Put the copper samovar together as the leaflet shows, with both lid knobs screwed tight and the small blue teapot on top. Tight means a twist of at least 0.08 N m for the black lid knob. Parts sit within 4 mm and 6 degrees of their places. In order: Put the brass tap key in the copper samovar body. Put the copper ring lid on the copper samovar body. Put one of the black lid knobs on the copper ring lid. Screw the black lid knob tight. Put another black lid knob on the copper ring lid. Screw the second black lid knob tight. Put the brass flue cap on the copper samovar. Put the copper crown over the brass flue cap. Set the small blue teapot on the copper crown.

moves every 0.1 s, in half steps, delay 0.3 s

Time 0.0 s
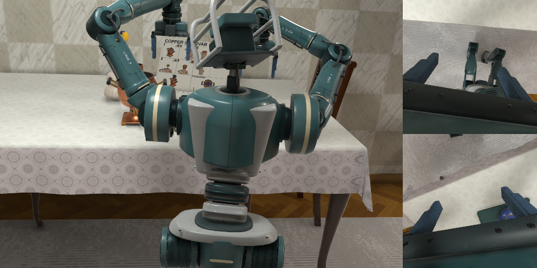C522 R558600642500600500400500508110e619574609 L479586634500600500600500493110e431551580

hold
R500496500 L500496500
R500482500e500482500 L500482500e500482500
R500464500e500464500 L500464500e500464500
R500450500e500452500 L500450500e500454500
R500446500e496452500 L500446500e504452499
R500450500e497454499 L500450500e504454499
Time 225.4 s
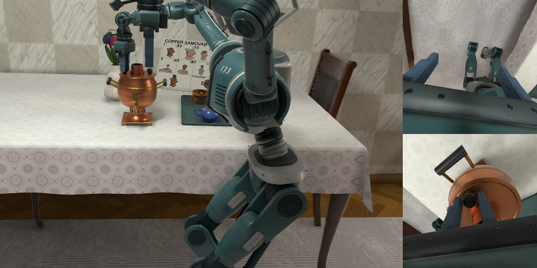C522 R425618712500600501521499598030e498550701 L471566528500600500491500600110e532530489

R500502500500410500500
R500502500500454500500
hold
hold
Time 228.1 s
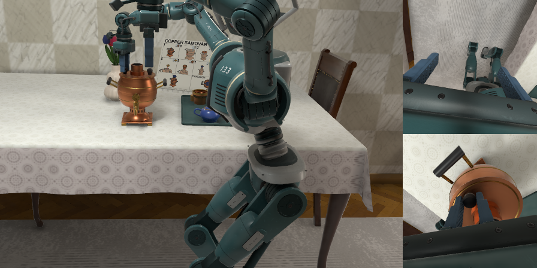C522 R425618712500600500540500592024e498550701 L471566528500600500491500600110e532530489

R500500500
R500500500500500500505
hold
hold
hold
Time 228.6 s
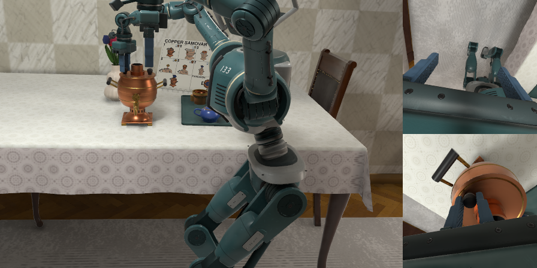C522 R425618712500600500549500587024e498550700 L471566528500600500491500600110e532530489

R500500500500492500500
R500500500500454500500
R502498499500414500500
R500500500500392500500
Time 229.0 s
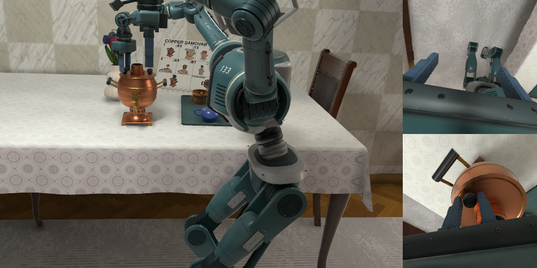C522 R425618712500600500549500587029e498550700 L471566528500600500491500600110e532530489

R498500501500388500500
R498500501500386500500
R500500500500394500500
R500500500500432500500
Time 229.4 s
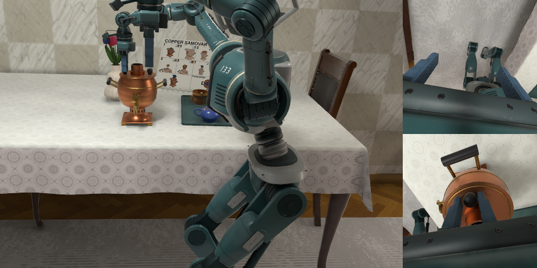C522 R425618712500600500490500600029e499552703 L471566528500600500491500600110e532530489

R500500500500472500500
hold
R500500500500500500497
hold
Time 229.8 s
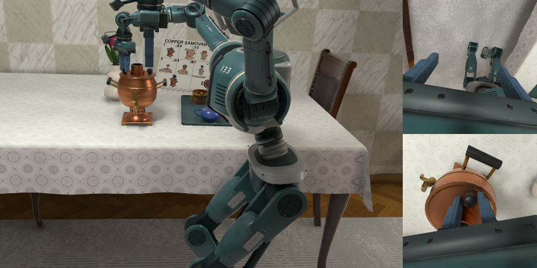C522 R425618712500600500435500576029e499555705 L471566528500600500491500600110e532530489

R500500500500502500497
hold
R500500500500500500497
hold
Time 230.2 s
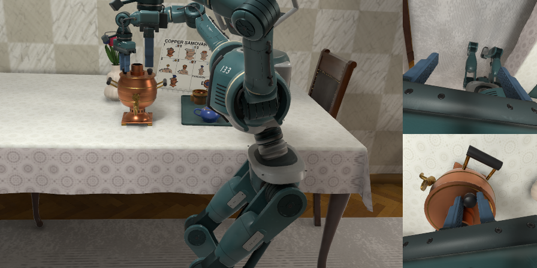C522 R425618712500600500435500576025e499555705 L471566528500600500491500600110e532530489

hold
R499500498500522500500
R501500497500546500500
R501500497500556500500
R502500499500556500500
R502500499500556500500
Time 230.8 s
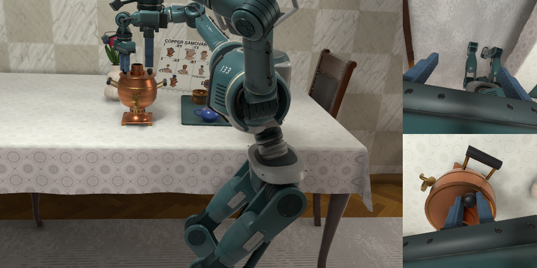C522 R425618712500600500439500579025e499555705 L471566528500600500491500600110e532530489

R502500499500558500500
R502500499500558500500
R502500499500556500500
R502500499499556498500
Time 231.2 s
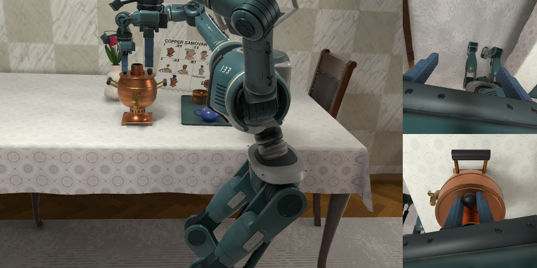C522 R425618712500600501475499597025e499553704 L471566528500600500491500600110e532530489

R502500499499556498500
R502498499500556500500
R502498499500554500500
R502498499500534500500
